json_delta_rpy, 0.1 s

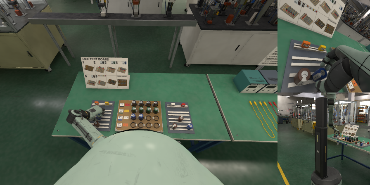R 511 328 64, -1 0 -100, 80 -60 -1, 46, tips 19 24 149, 31 88 150, 8 88 150, -14 49 80. Base. Head 0 55. Camera 102 0 978, 57 0 -82, 0 -100 0

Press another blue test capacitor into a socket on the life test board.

{"arm": {"position": {"x": 0.5, "y": 0.0, "z": -2.0}, "grip": 0.39}}
